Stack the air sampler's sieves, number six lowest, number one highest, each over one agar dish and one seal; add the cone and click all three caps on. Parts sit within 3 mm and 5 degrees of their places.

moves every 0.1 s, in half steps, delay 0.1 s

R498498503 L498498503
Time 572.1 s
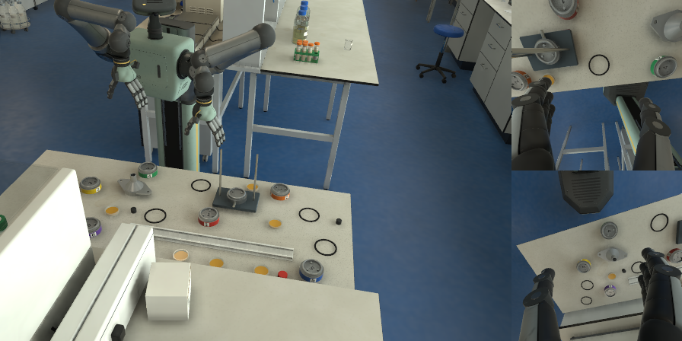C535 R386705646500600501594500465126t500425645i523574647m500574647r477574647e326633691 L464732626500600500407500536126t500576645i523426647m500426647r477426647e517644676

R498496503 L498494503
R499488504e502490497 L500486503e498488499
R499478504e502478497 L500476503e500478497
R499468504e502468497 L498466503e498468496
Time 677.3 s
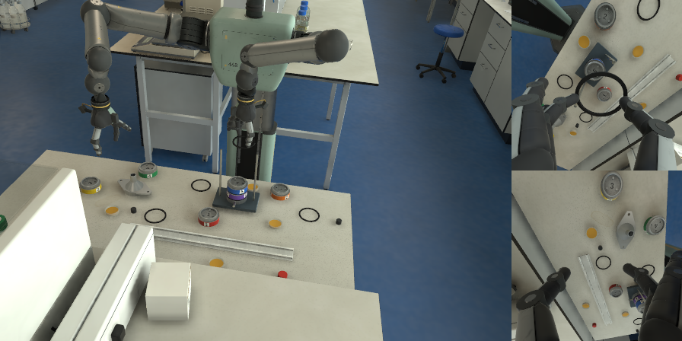C535 R384715577501600502535498594080t500450645i523603629m500548646r477603629e368623645 L501717600500600502543502410061t500544645i523422645m500465646r477422645e559615567

L494578508
L502580504
L504578501e487574487
L504578501
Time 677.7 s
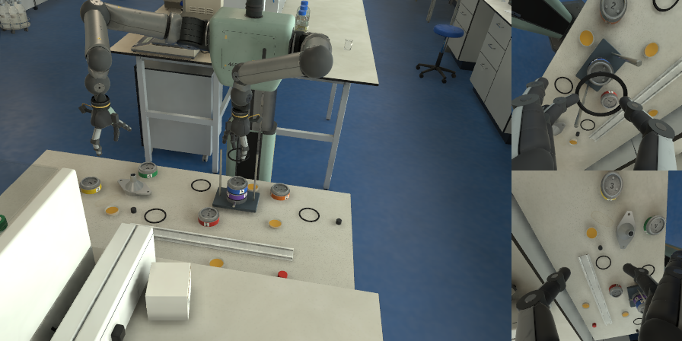C535 R385715577501600502535498594080t500450645i523603629m500548646r477603629e368623645 L499734601499600502543502410061t500544645i523422645m500465646r477422645e553630564

L503578502
L503568502
L503556502497500500500
L504542501
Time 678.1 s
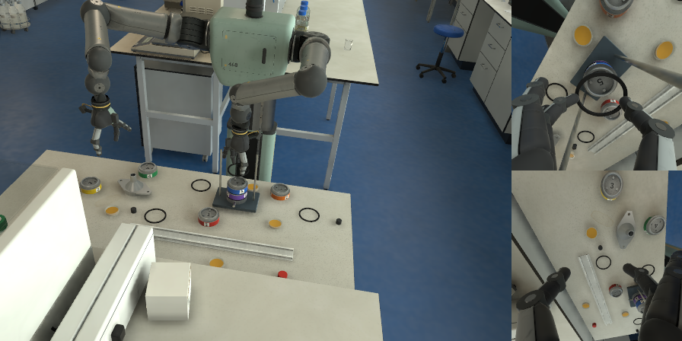C535 R385715577501600502535498594080t500450645i523603629m500548646r477603629e368623645 L499750601499600502543502410061t500544645i523422645m500465646r477422645e551642563

L503528502500500500500
L503512502
L503502502
hold
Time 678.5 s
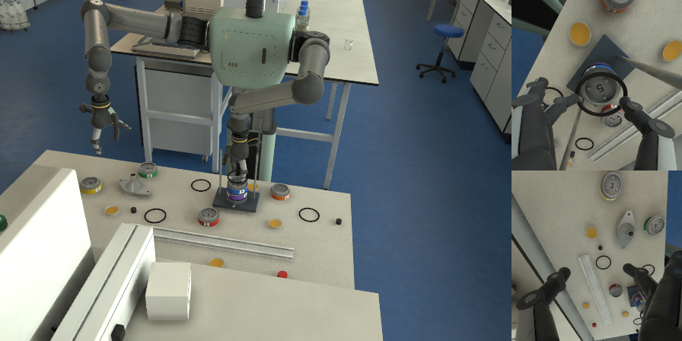C535 R385715577501600502535498594080t500450645i523603629m500548646r477603629e368623645 L499756602499600502543502410061t500544645i523422645m500465646r477422645e551645564

hold
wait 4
L503506502
L503514502
L503522502
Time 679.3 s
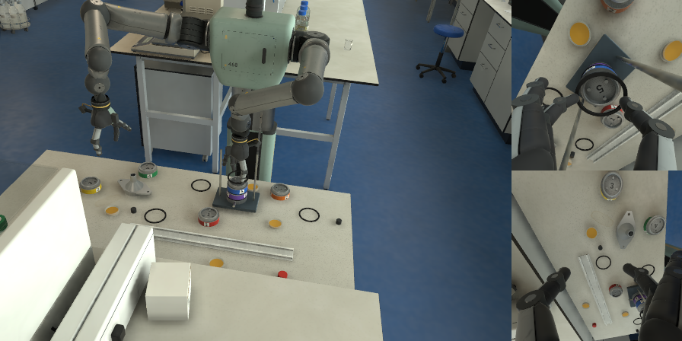C535 R385715577501600502535498594080t500450645i523603629m500548646r477603629e368623645 L499757602499600502543502410061t500544645i523422645m500465646r477422645e550647564

L502524501
L502522501
L502516501
L503508502
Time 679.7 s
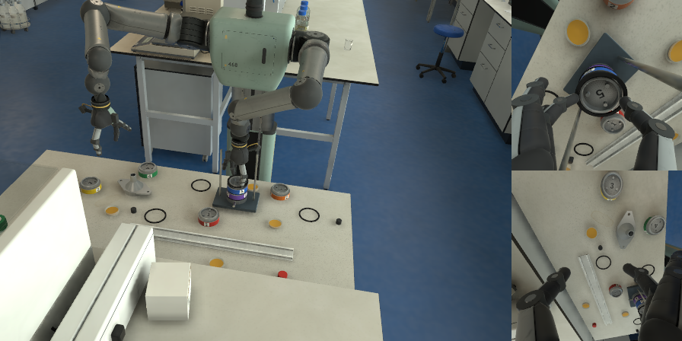C535 R385715577501600502535498594080t500450645i523603629m500548646r477603629e368623645 L499762602499600502543502410061t500544645i523422645m500465646r477422645e550650564

hold
hold
hold
R502502501t500501500m500498500 Lt500495500i500494497m500508499r500494497
R502522501498494503500t500504500m500496500 L503498502t500501500i500483490m500496500r500486492
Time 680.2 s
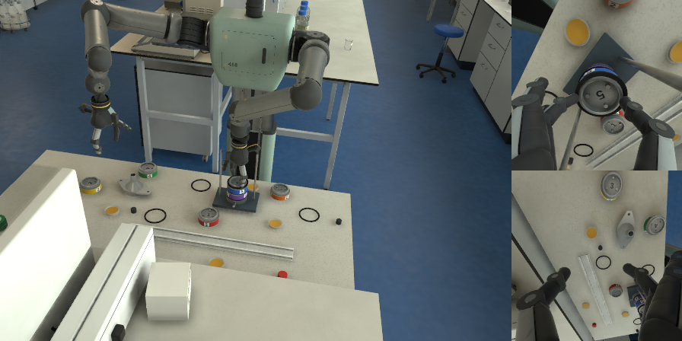C535 R384715577501600502535498594080t500450645i523603629m500548646r477603629e368623645 L499762602499600501543502410061t500544645i523421645m500465646r477421644e550650564

R500546500495486503500t500503500m500494500r500499501 L503494502t500506500i500483490m500487500r500479487e497492500
R497570500496476502500t500501500m500499500r500499500 L502476501t500507500i500487491m500485500r500484490e497478500
R494588501500470500500t500502500m500499500r500499500e498544480 L500452503t500504500i500489491m500491500r500489491
R494596501500466500500t500503500m500494500r500499500e499560476 L502424501i500492493m500496500
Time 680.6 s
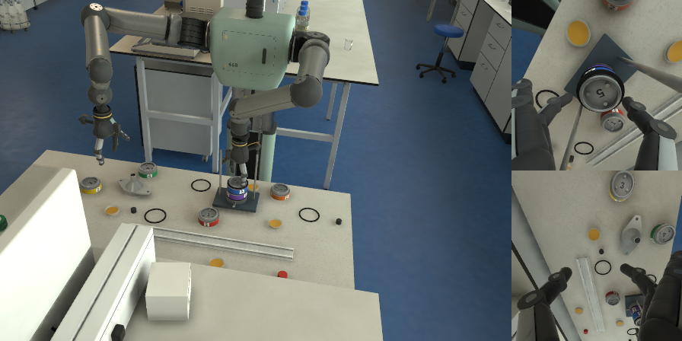C535 R384730576500600500519500598074t500452645i523603629m500544646r477601630e368630642 L499757602499600501543502410080t500550645i523403634m500452646r477400632e550646564

R494596498499464502500t500499500m500500501r500502499e499558482 L503404500r500496497
R494594501499464502500t500501500m500499500e503556480 L512396494500502500500r500498498
R496592499500464500500m500503500e505552474 L521394489500504500500r500496496
R496594499498462499500e509550472 L532394482500506500500r500498498
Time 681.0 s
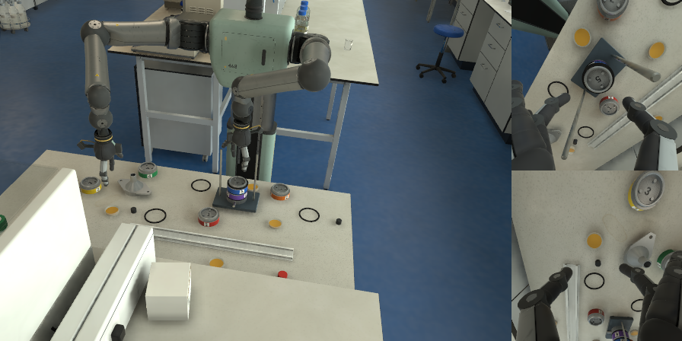C535 R382752575500600501491499600071t500453645i523603629m500542647r477603629e368642637 L501735600499600501541501409079t500549645i523398629m500452646r477399630e557629564

R496600499498464499500 L543400475503510500500
R496598499499468502500 L552408470503510500500
R496586499499474502500 L563416463500510500500
R497566500497486500500 L572428457500512500500
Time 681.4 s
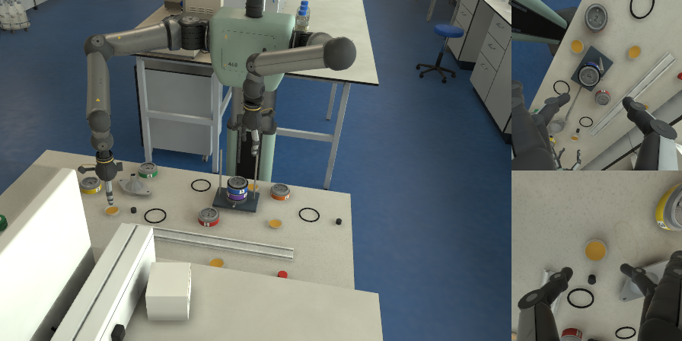C535 R380773575500600501467499594072t500454645i523603629m500544647r477603629e372652630 L512715593499600501535502406080t500549645i523398629m500452646r477397629e577614568

R499546502497496500500e510538490 L578440452501512498500e610466538
R502522501e505528497 L586458448501512498500e606482543
L592472445500512500500e598486550
L593486443500512500500e587486551
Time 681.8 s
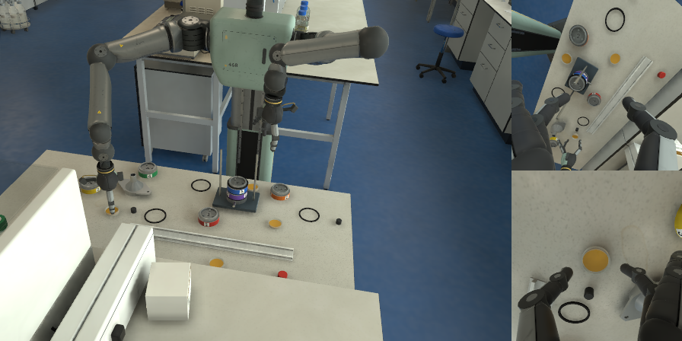C535 R380780574500600500465500594072t500454645i523603629m500544647r477603629e373657630 L530705581499600502525502403080t500549645i523398629m500452646r477397629e601609578

L595494440498512499500e578502546
L594498442498512499500e572518541
L595500440498512499500e566524539
L595500440498512499500e556524536
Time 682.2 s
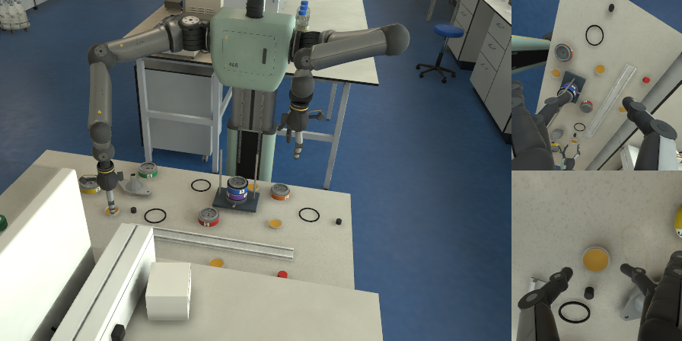C535 R380780574500600500465500594072t500454645i523603629m500544647r477603629e373657630 L551704568499600502516502401080t500549645i523398629m500452646r477397629e619612589

R500498503 L593502443498512499500e545522533
L593504443498512499500e536520528
L593506443498512499500
L594512442498512499500
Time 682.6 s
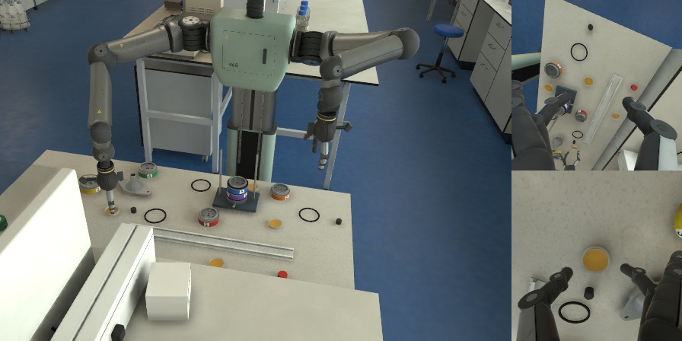C535 R380780574500600500466500594072t500454645i523603629m500544647r477603629e373657630 L573706553499600502506502400080t500549645i523398629m500452646r477397629e629617596

L590520444498510499500
L582526448498508499500
L574532454498508499500e499512494
L554532467
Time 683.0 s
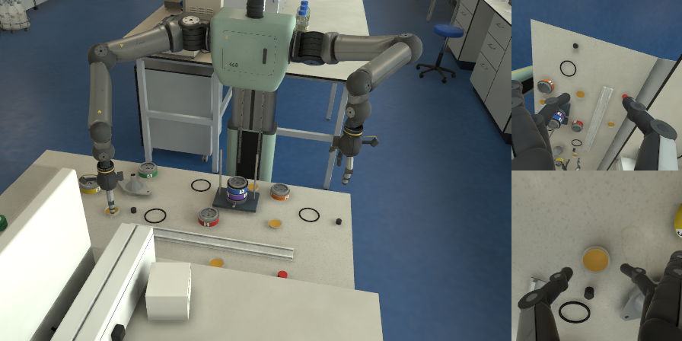C535 R380780574500600500466500594072t500454645i523603629m500544647r477603629e373657630 L591712541499600503500503400080t500549645i523398629m500452647r477397629e632621598

L533526480
L515514494
L503504500498500499500
hold
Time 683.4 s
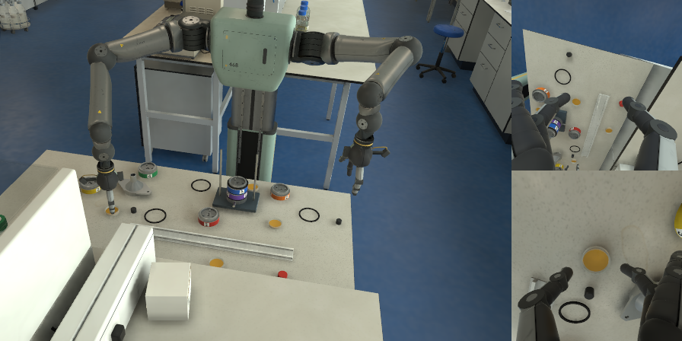C535 R380780574500600500466500594072t500454645i523603629m500544647r477603629e373657630 L594715539499600502499502400080t500549645i523398629m500452646r477397629e632623598

hold
hold
hold
L498498503
R499500502
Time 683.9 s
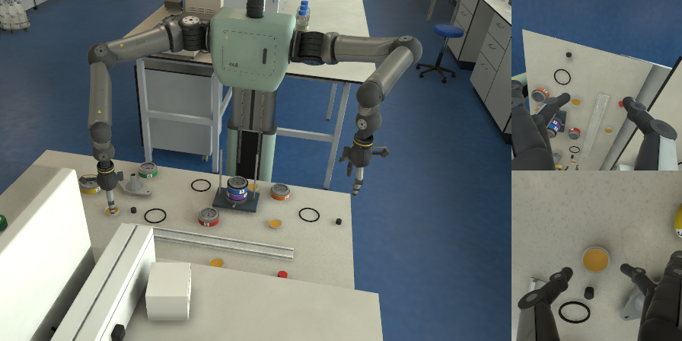C535 R380780574500600500466500594072t500454645i523603629m500544647r477603629e373657630 L593715539500600502500502400080t500549645i523398629m500452647r477397629e632623598

hold
R500500503
hold
hold
R503520500
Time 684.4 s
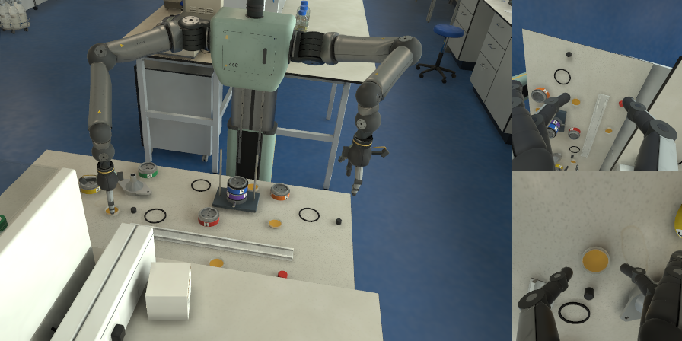C535 R380780574500600500466500594072t500454645i523603629m500544647r477603629e373657630 L593715540500600502500502400080t500549645i523398629m500452647r477397629e632623598

R505538497t500502500m500498500
R505534497t500505500m500495500 L499498502
R501518498t500508500m500491500
R500508503t500511500m500489500
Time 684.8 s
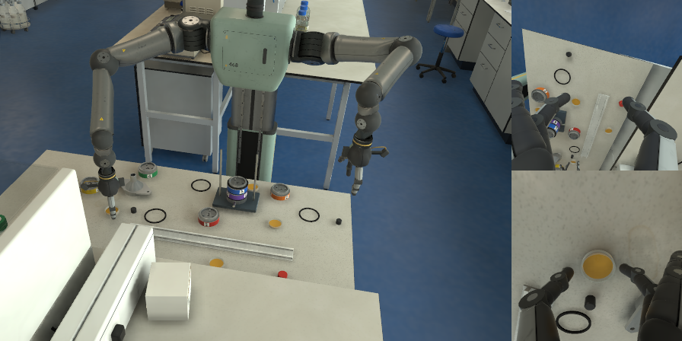C535 R381787573500600500466500594065t500457645i523603629m500540647r477603629e375661627 L593715539500600502500502400080t500549645i523398629m500452646r477397629e632623598

R502502504500500500500t500512500m500489500
R500498503t500512500m500488500
Rt500501500m500499500
Rt500503499i500499501m500492498r500499501
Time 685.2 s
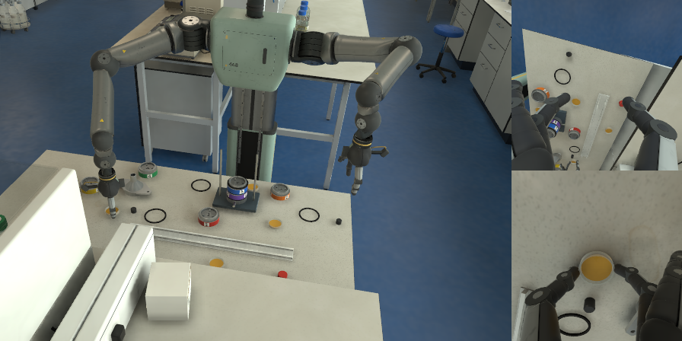C535 R381787574500600500466500594051t500464645i523602629m500533647r477603629e376662627 L593715540500600502500502400080t500549645i523398629m500452646r477397629e632623598

Rt500507498i500496504m500485496r500495504
Rt500511497i500492506m500482495r500493506
Ri500493506r500494505
R500494503t500512498i500494505m500482496r500494505
R502474501i500493505r500494505
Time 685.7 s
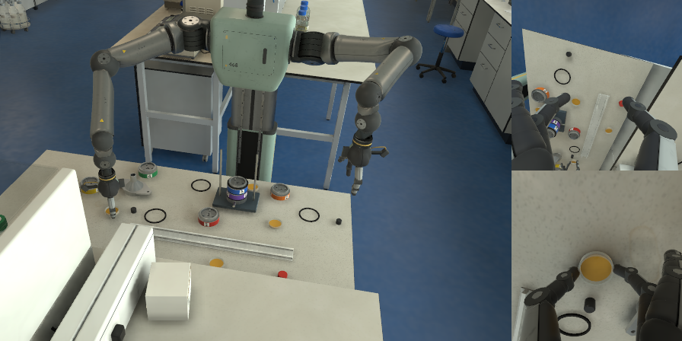C535 R381787574500600500466500594049t500465645i523595635m500532646r477596635e376661627 L593715539500600502499502400080t500549645i523398629m500452647r477397629e632623598

R502450501r500493505
R502424501
R506408502i500495503
R519402505500504500500i500495503r500497502
